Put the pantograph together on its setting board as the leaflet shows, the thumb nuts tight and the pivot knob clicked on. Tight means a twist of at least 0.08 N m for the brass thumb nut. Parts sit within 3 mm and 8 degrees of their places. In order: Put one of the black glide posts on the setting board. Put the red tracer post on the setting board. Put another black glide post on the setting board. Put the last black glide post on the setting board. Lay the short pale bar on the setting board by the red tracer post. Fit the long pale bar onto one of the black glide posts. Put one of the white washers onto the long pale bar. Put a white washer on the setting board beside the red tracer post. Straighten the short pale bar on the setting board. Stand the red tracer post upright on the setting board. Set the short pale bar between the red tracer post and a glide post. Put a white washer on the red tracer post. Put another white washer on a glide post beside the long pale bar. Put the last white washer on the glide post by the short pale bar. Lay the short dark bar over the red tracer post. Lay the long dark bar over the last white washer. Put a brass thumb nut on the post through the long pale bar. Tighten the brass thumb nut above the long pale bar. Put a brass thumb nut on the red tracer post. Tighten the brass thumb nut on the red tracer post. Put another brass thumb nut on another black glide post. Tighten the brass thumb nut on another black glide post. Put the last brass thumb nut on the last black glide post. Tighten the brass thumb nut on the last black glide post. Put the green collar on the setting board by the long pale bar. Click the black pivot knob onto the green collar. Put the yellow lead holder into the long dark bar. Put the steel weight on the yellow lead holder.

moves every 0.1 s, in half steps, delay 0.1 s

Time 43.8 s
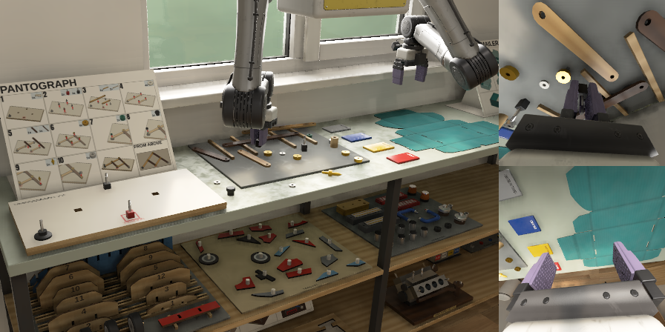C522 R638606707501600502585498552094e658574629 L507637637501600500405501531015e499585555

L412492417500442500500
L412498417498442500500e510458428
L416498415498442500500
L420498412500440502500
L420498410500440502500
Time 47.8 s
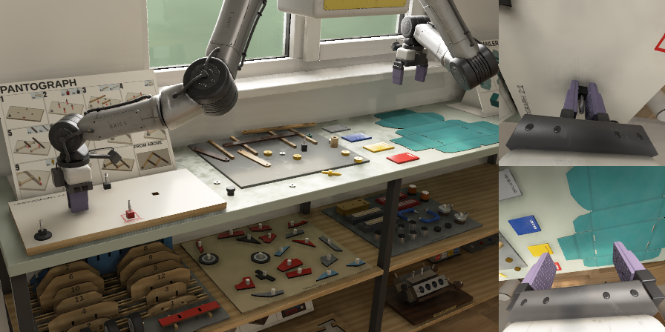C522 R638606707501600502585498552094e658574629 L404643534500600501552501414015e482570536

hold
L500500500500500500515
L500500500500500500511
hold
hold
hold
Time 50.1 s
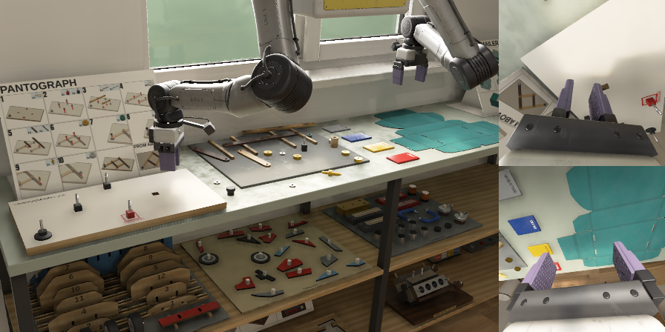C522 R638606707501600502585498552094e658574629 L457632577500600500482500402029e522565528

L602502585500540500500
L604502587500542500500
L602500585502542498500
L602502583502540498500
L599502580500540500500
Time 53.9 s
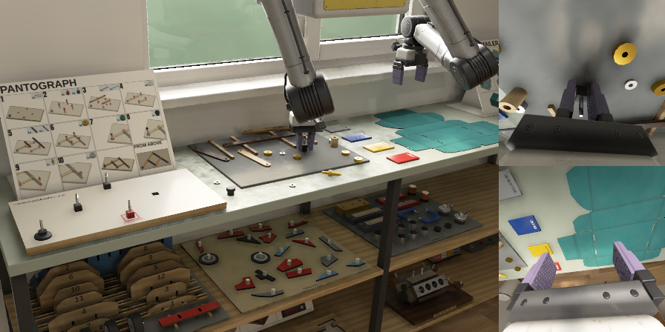C522 R638606707501600502585498552094e658574629 L546645648501600500401501485016e538583567

hold
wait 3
L498494496
L493486493500502500500
L480476480500508500500
L464470466498514500500
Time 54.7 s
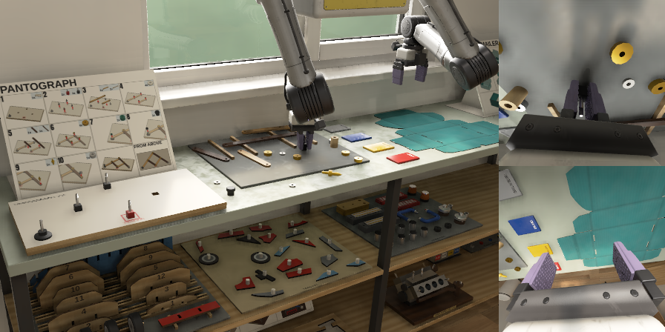C522 R638606707501600502585498552094e658574629 L545643647501600500401501486015e537583565

L444468446498520500500
L428474431500524500500
L415488421500528500500
L410500415500530500500
L406500416500532500500
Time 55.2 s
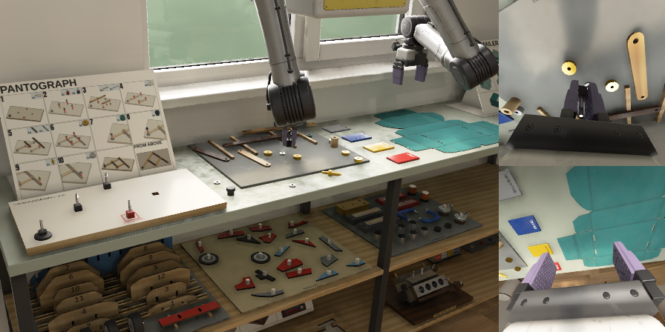C522 R638606706501600502585498552094e658574629 L528637631501600500400501507015e519579547

L406496416500532500500
L402496416500532502500
L399498419500532502500
L401502418500530500500
L404504416500530500500
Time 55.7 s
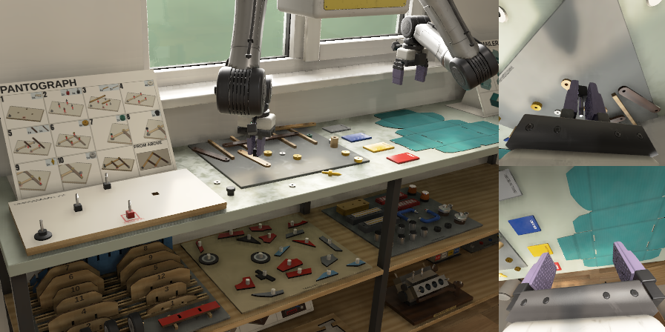C522 R638606706501600502585498552094e658574629 L503636609501600500407501536015e489565529

L408502413498532500500
L410500415498532500500
L407498418500532500500
L405496418500530500500
L407498418500530500500
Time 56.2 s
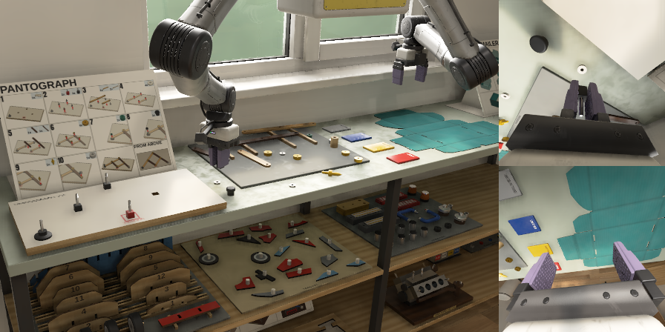C522 R638606707501600502585498552094e658574629 L479636587501600499420501561015e460539522

L409500419500532500500
L409502421500532502500e404406541
L409502425500530502500e398416565
L418506434500526500500e415436568
L434508445498522500500e444464554
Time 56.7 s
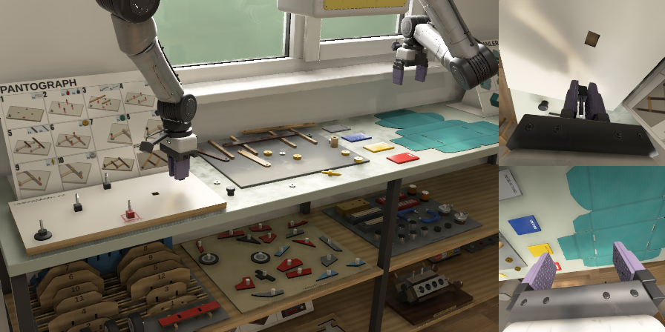C522 R638606706501600502585498552094e658574628 L455637566500600500440500580015e435516534

L457510460498514500500e469484534
L473508477500508500500
L487504489500504500500
hold
hold
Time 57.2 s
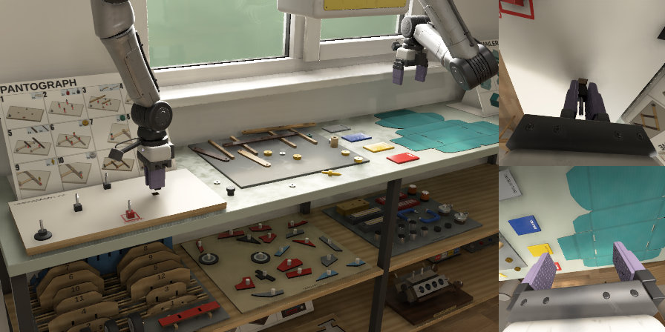C522 R638606707501600502585498552094e658575629 L446638558500600499448501586015e431514538

hold
L498502500
L496504498
L494506497502500498500
L494508497e495504509
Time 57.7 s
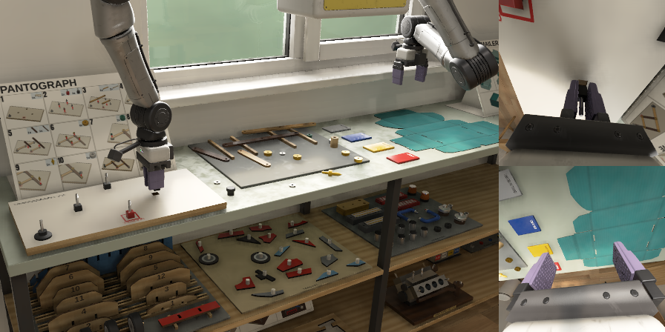C522 R638606707501600502585498552094e658575629 L445639558500600500448501586015e431514538

L494508499e497506506
L498510502
L502512500
L504512502
L502510502
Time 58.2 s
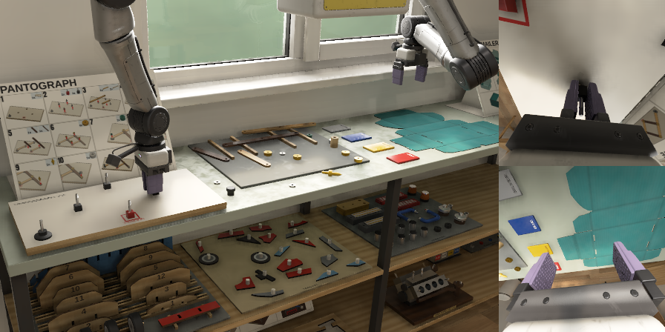C522 R638606706501600502585498552094e658574629 L445642558501600500448500586015e432517538

L500508500
L500510498
L500512500
hold
L500500500
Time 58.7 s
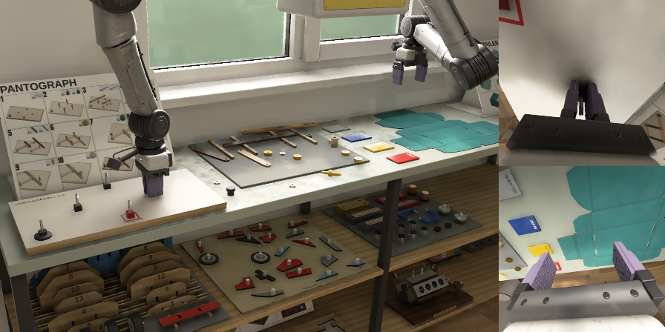C522 R637606706501600502585498552094e658574629 L445644558501600500448501586015e433519537

hold
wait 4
L500500500500500500515
L500500500500502500511
hold
L500500500500500500500
